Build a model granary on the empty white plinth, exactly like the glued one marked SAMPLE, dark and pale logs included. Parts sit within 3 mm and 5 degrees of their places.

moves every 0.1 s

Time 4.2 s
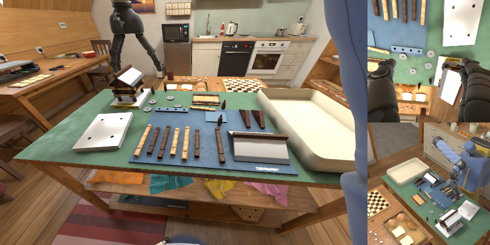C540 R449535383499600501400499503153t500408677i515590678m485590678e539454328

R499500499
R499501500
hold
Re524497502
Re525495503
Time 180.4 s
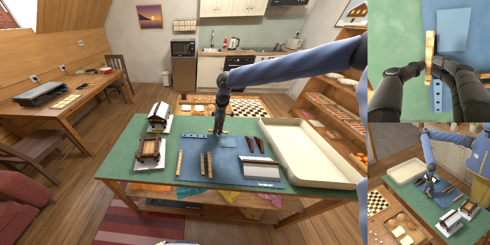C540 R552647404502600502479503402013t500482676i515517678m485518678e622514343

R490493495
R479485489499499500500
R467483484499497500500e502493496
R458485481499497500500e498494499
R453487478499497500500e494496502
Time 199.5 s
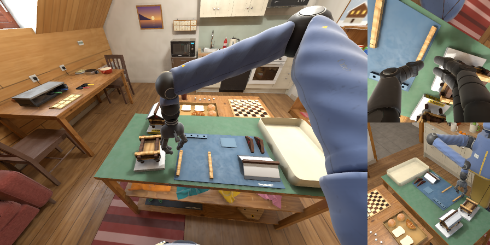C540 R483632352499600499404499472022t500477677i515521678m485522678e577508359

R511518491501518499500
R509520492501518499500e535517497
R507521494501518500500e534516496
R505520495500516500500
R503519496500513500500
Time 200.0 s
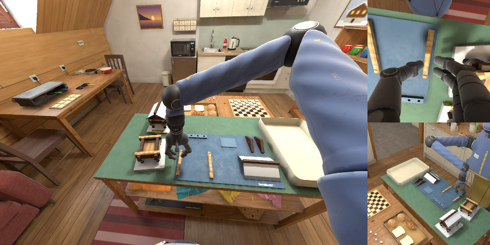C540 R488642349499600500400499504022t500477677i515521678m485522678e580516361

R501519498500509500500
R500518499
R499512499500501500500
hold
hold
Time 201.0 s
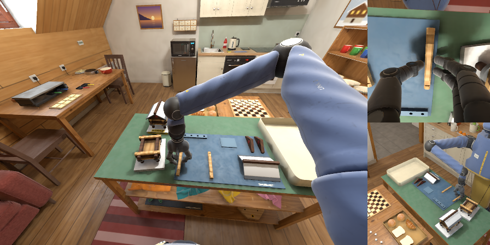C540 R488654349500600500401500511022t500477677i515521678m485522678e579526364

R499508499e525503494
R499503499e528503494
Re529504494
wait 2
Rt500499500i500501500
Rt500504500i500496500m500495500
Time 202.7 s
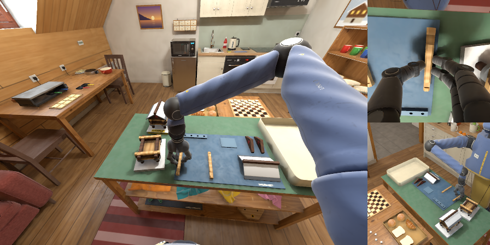C540 R488653349500600501401500511013t500481676i515517678m485516678e579526364

R499482499
R499485499t500510496
hold
hold
R498501500
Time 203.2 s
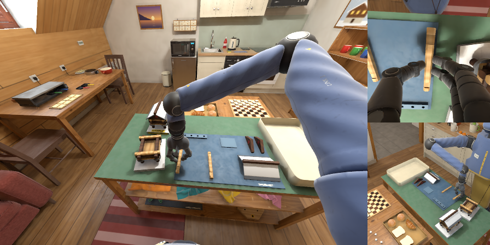C540 R488648349500600501401500510013t500481676i515517678m485516678e580522363

hold
R498494500e528494491
R497483500500499500500e529487489
R492472502500498500500e526481488
R484466504500497500500e520477488
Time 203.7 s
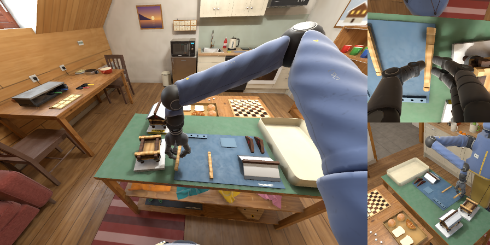C540 R486639350499600501400499509013t500481676i515517678m485516678e580516361

R474466507500496500500e510477490
R464470509500496500500e501482494
R458477512500496500500e494487497
R454484513501495501500e490491498
R453489513501495501500e488494499
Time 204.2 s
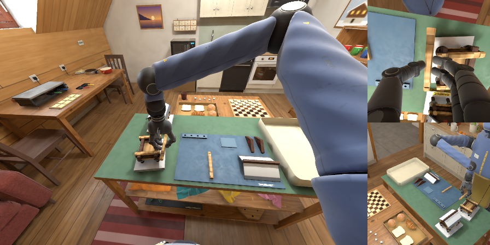C540 R466625355499600501400499500013t500481676i515517678m485516678e564506361

R452492513501496501500
R451495513501496501500
R451499512501496501500
R454502512501496501500e485501500
R459505511501496501500
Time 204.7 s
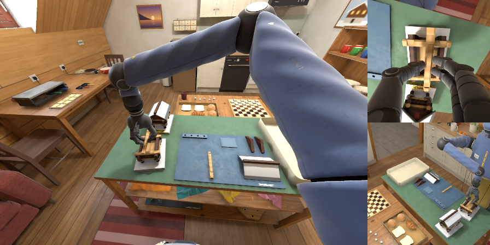C540 R441624362498600502400498492013t500481676i515517678m485516678e541506361

R469509508501497501500
R480514505
R489513503
hold
hold
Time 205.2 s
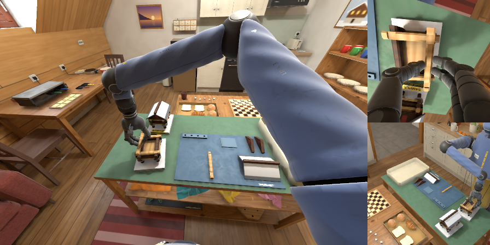C540 R433628364497600502400497491013t500481676i515517678m485516678e532510362

hold
hold
R498503499
R498504498500499501500
R499506498
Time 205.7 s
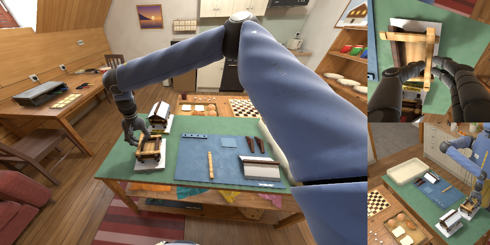C540 R433629364496600502401496490013t500481676i515517678m485516678e532510362

R499507499
R499508500
R499507500
hold
R499502500
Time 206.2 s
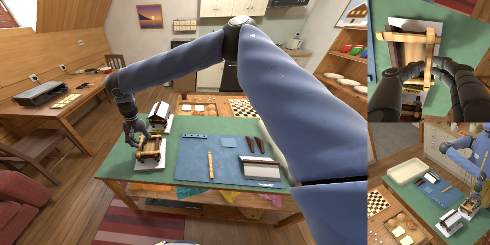C540 R433632364496600502401496490013t500481676i515517678m485516678e533513363

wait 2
Rt500507498i500493498m500493497
Rt500502499i500498499m500498499
Rt500499500i500501500m500501500
Rt500498500i500502500m500502500
Rt500497500i500503500m500503500
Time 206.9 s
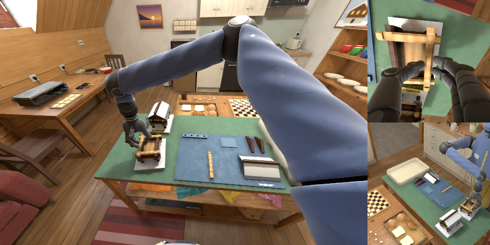C540 R433632364496600502401496490017t500479676i515519678m485518678e532513363

Rt500498500
Ri500502500m500503500
hold
Ri500501500
Ri500501500
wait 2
R499498500
R499488499
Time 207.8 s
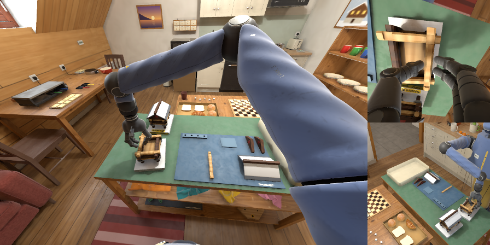C540 R433631364496600502401496490022t500477676i515521678m485522678e533512363

R502478499e531482497
R514473497500501500500e543478496
R527473494499502500500e556479496
R541484492499503499500
R550497491499503499500
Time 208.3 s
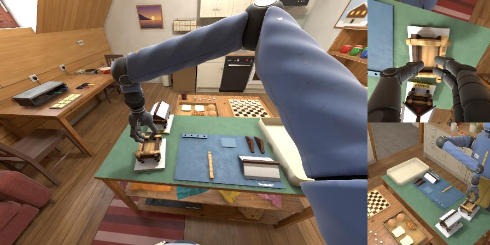C540 R448620361496600502400496493022t500477676i515522678m485522678e545503361

R552507490499503499500
R552511489499503499500e574503495
R550515489499502498500e571505493
R551517489499502498500e573510492
R551518489499503499500e574512489
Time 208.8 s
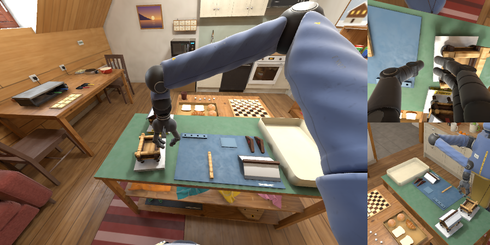C540 R476626356497600502400497498022t500477676i515522678m485522678e571506360

R551517490499503499500e574511486
R551518490500503499500e574512483
R551518489500503499500
R550518489499502498500
R550518489499502498500
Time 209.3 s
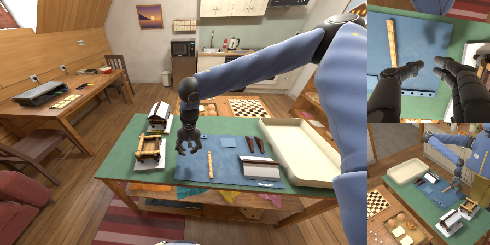C540 R504636351498600501400498503022t500477676i515522678m485522678e596512355

R550519489499503498500e574515471
R549519490500503499500e573516467
R544517491500502499500e568518467
R538516492500502499500e563519467
R529516494e553518470
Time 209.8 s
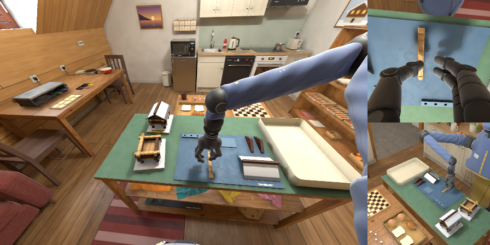C540 R528645346499600501400499507022t500477676i515522678m485522678e620518346

R520514495500501499500
R510509497
R502503499
hold
hold
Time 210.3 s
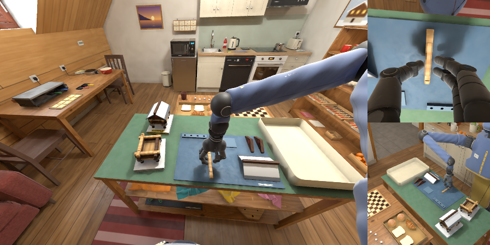C540 R532648345499600501400499508022t500477676i515522678m485522678e625521343

hold
hold
R499509500
R498517500
R498519500
R499515500
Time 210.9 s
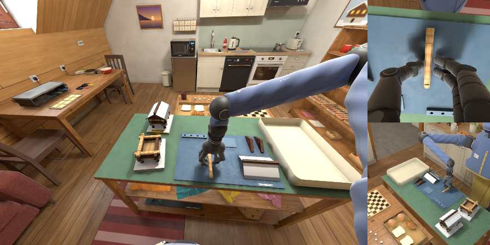C540 R532654345500600501400500508022t500477676i515522678m485522678e624526345

R499508499
hold
hold
Rt500499500
Rt500503500i500497500m500496500
Rt500504500i500496500m500495500
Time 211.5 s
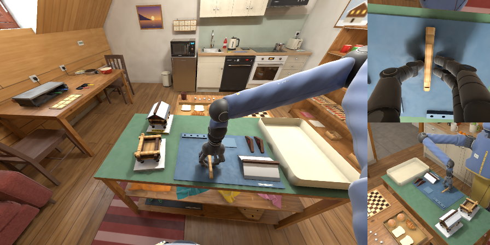C540 R532655345500600501400500508022t500477676i515521678m485521678e624527345

Ri500496500
Rt500505500i500496500m500495500
Rt500501500i500496500m500499500
Ri500499500
Rt500505498i500497499m500496499
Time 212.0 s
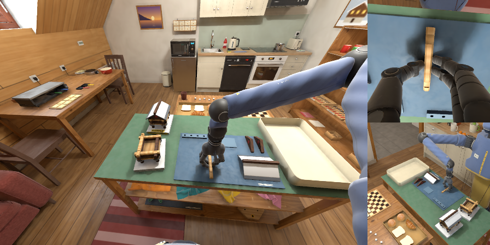C540 R532655345500600501400500508016t500479677i515517678m485517678e624527345

Rt500510496i500495497m500493497
Rt500513495i500492497m500491497
R498494500
R499487500e528493478
R499482499m500491497
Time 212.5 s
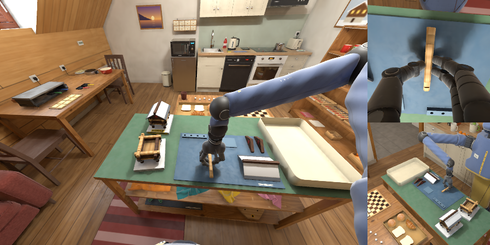C540 R532652345500600501400500508013t500481676i515517678m485516678e624525344

R498482499i500492497
R498489500
R499496500499500499500
hold
hold
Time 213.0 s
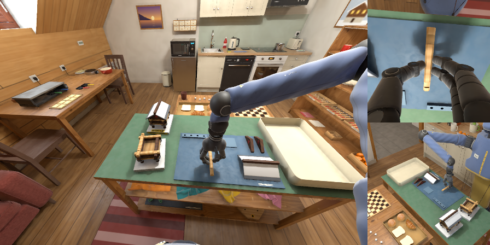C540 R532647345500600500400500508013t500481676i515517678m485516678e624521343

R487497502500499500500
R475493506
R465489510501498500500
R459487511501497500500e494492503
R455485511500497501500e489490503
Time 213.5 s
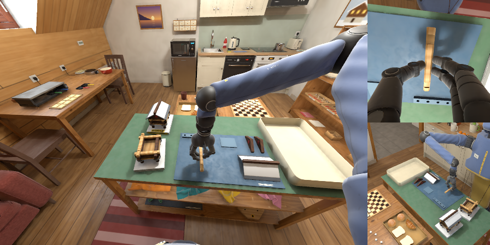C540 R516642349500600501400500504013t500481676i515517678m485516678e611517350

R453484512500497501500
R453484512501497501500
R452484513501497501500
R452485513501496501500e486493503
R453485512500496501500e487490501
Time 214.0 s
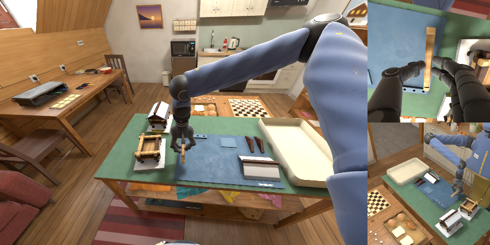C540 R494634355499600501400499498013t500481676i515517678m485516678e588511358

R452485513501497501500
R452486512501497501500
R451487512501497501500
R453490512501497501500e487496501
R457493512501497501500e489497500
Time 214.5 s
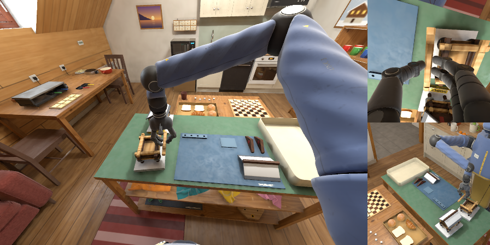C540 R466626363498600502400498492013t500481676i515517678m485516678e565507361

R463498509e496501501
R472504507e502504501
R482509505501499500500e510507502
R490508502e519507501
Re525504500
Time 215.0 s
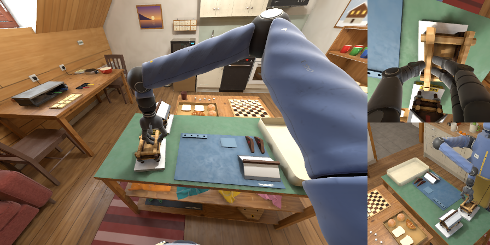C540 R455628366498600502401498490013t500481676i515517678m485516678e553509363

R499501499500500501500
hold
hold
R499502500500500501500
R499503500499500502500
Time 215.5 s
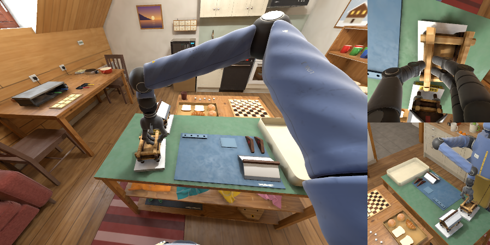C540 R455629366496600502401496490013t500481676i515517678m485516678e555510363

R499506500
R499507500
R499508499
R499507499
hold
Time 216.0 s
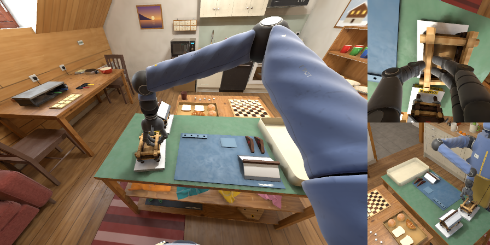C540 R455632366495600501401495490013t500481676i515517678m485516678e556513364

hold
R499501500
hold
Rt500507498i500494498m500493497
Rt500503499i500498499m500498499
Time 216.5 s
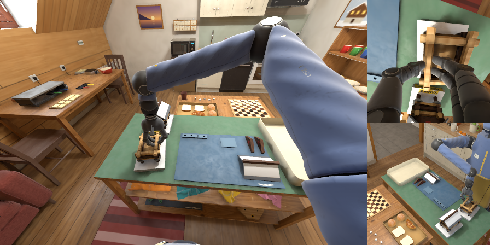C540 R455632366495600501401495490014t500481676i515517678m485516678e556513364

Rt500499500i500501500m500501500
Rt500498500i500502500m500502500
Rt500497500i500503500m500503500
Rt500496500i500504500m500504500
Rt500496500i500505500m500506500
hold
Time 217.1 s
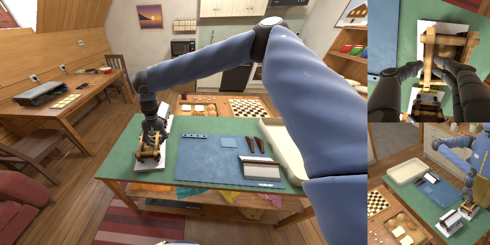C540 R455632366495600501401495490024t500476676i515522678m485522678e556513364

hold
hold
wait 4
R499498500
R499489500e526488494
R501480500e530483492
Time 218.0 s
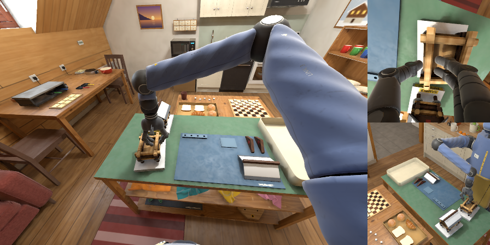C540 R455630366495600501401495490027t500474676i515524678m485524678e556511363

R514477501
R530481503500501499500
R543491504499502499500
R549500505499502499500e573500487
R552505505500502499500e576502484
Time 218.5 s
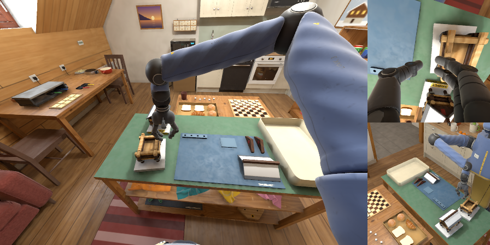C540 R470622367495600501400495492027t500474676i515524678m485525678e573506360

R551505505500502499500e574504482
R552506505499502499500e573507480
R552506505499502499500e573507477
R552507505500502499500e571508474
R551506505500502499500e570508471
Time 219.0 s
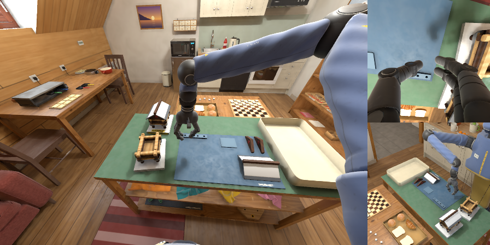C540 R499625371496600501400496496027t500474676i515524678m485525678e599507352

R552506504500502499500e570509468
R552505505500502498500e568510467
R553505505500502498500e565511465
R552506505499502499500e564512462
R551506505500502499500e562513460
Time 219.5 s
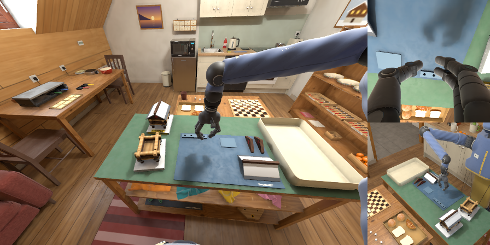C540 R530629374497600501400497500027t500474676i515524678m485525678e623510340

R552506505500502499500e558514459
R551505505500502499500e556514458
R551506505500502498500e553515458
R552506505500502498500e551516457
R552506505500502499500e548517456
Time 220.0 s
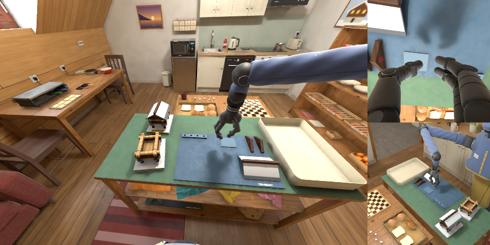C540 R559632377498600501400498503027t500474676i515524678m485525678e643514325

R551505506500502499500e546517456
R552505505500502499500e541517457
R551505505500502498500
R549506505500502498500
R546506504500502499500
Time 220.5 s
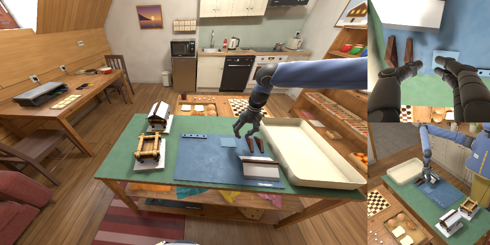C540 R588635380499600500400499507027t500474676i515524678m485525678e658519310

R539506504500502499500e527516467
R528509502e520513475
R517511502
R507507501
hold
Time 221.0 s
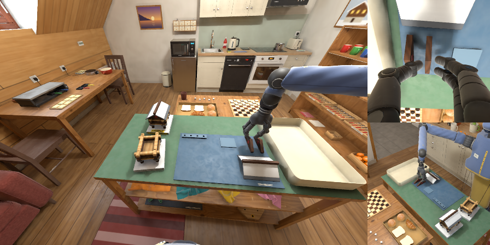C540 R602639382499600500400499508027t500474676i515524678m485525678e663522303

hold
hold
hold
hold
R497499500
hold
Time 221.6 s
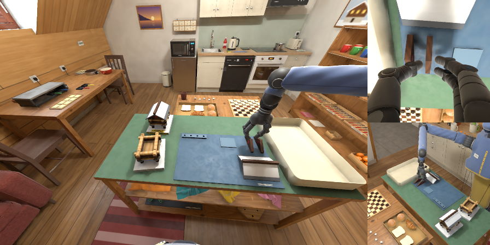C540 R602639382500600500400500509027t500474676i515524678m485525678e663522303

hold
hold
R498507499
R498514499
R498518499501501500500
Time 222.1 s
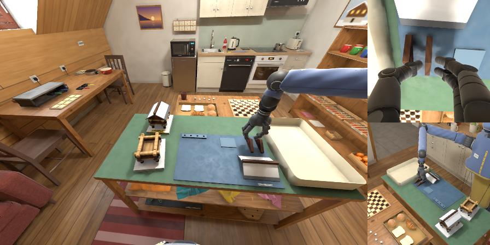C540 R602642382500600500400500509027t500474676i515524678m485525678e663524304

R498518499
R498515499
R498511499
R498505499
hold
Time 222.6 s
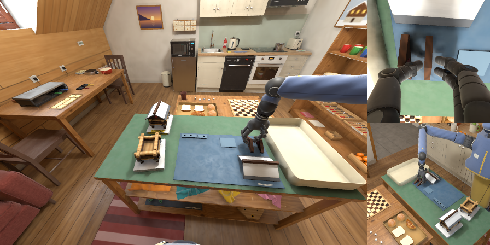C540 R602649382500600501400500509027t500474676i515524678m485525678e664527305

hold
Rt500504500i500496500m500495500
hold
Rt500504500i500496500m500495500
Rt500504500i500496500m500495500
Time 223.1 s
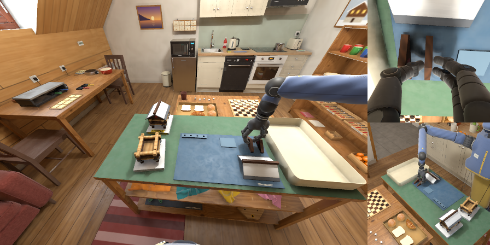C540 R602649382500600501400499509019t500479676i515520678m485520678e664527305

Rt500504500i500496500m500495500
Rt500504500i500496500m500495500
Rt500499500i500495500m500500499
Rt500505498i500497499m500496498
Rt500510496i500494498m500492497
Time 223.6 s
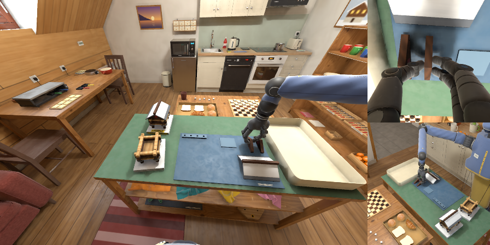C540 R602649382500600501400499509015t500480677i515517678m485517678e664527305

Rt500515494i500492496m500489496
hold
Ri500491496
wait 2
R498496500
R498489500e509502486
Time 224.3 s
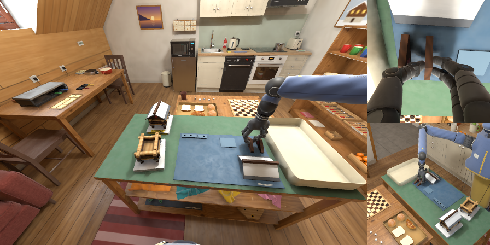C540 R602648382500600501400499509013t500481676i515516678m485516678e664527305

R498484499e509497484
R498481499e509499484
R498484500
hold
hold
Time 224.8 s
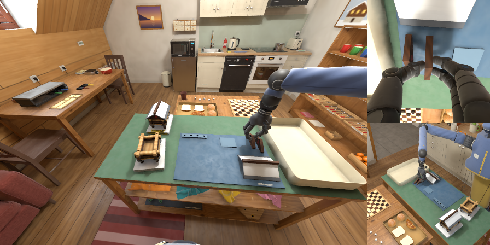C540 R602640382499600501400499509013t500481676i515516678m485516678e664523303

hold
hold
R488492497500497500500
R476485495500494500500
R463483493499489499500
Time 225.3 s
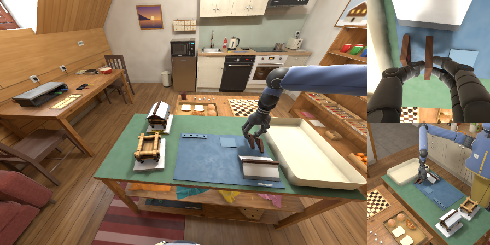C540 R599638381499600501400499506013t500481676i515516678m485516678e662521305

R453485491499485499500e494494507
R447487490499483500500e492494509
R446489489499483501500e492495509
R446491489499483501500e491497510
R445491489500483501500e489498511
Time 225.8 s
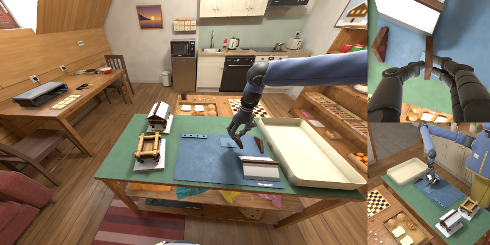C540 R574632376500600500402500478013t500481676i515516678m485516678e650513318

R444491489499482501500e488497512
R444491489499482501500e487496512
R445492490499483501500e487497511
R446492489500483501500e487498510
R445491489500482501500e486497510
